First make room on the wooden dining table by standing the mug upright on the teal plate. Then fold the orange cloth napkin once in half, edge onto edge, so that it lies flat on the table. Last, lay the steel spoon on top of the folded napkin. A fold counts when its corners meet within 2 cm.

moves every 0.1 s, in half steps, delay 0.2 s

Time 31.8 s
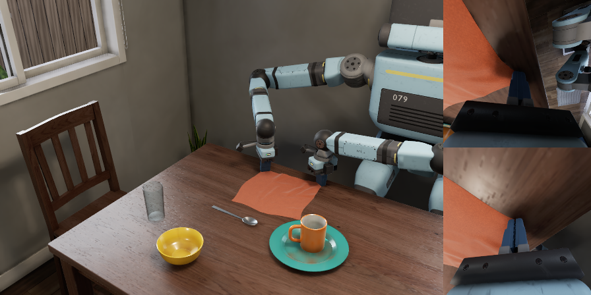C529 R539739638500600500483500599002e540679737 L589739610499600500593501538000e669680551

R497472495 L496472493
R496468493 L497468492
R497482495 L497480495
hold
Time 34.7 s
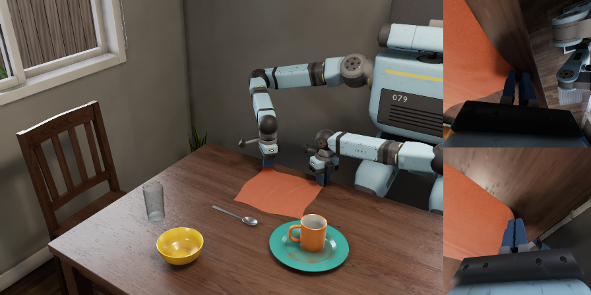C529 R541734637501600501483500599002e540679736 L591739610499600499593501536001e670681551

hold
hold
hold
R493484488501510502500 L500486496501496497500
R485468476504522502500 L494462487501490494500
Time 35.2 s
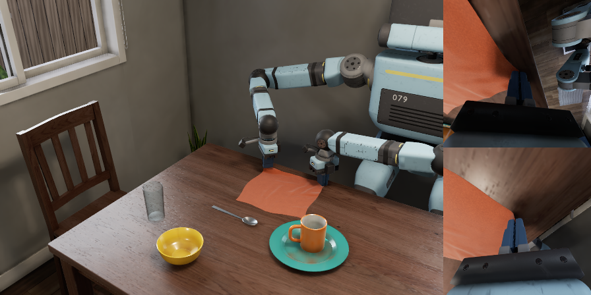C529 R541734637501600501483500599002e540679736 L591739610499600500593501536001e670681550

R482460467508536502500 L486446473504474491500
R477456460513548502500 L482444464505456490500
R472460451515552498500 L476452454507446489500
R469466446514550496500 L471460445509442488500
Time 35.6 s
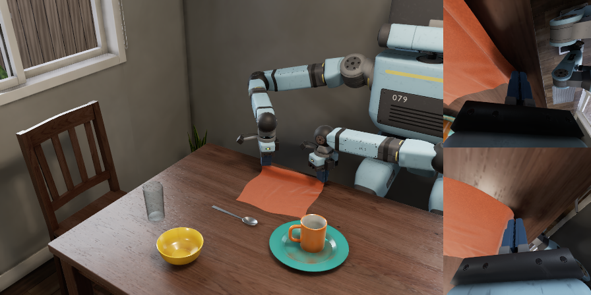C529 R538727631500600505504495600002e537682727 L589730606504600502587495549001e670677550

R467474443512550497500 L466468441510444489500e499486498
R466482441512548497500e489500425 L465476439509446492500
R465490439511546495500e488484427 L465484437510446494500
R465494439510548494500e489476429 L466492434511446495500
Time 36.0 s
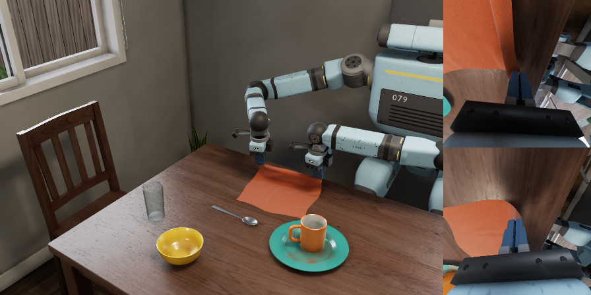C529 R531720619507599514542484589002e535685709 L582721594509599512558485580001e670675549

R465500439509548492500e496488432 L465502432511446495500
R463508440509548492500e502502431 L463508433512446497500
R464518442508548490500 L464518438513446499500
R469522446506546491500 L469522442512448500500
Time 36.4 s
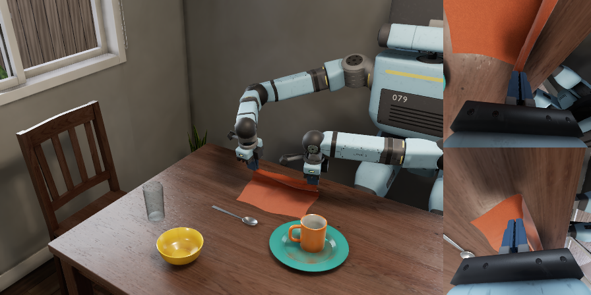C529 R523719605518597518570474567002e533683693 L574720580506597524519475595001e669676550

R477520460503538493500 L477522455508458502500
R484514474502526496500 L485516472506470501500
R493508488501514497500 L492510486503486501500
R498504497500504500500 L497504495501496502500
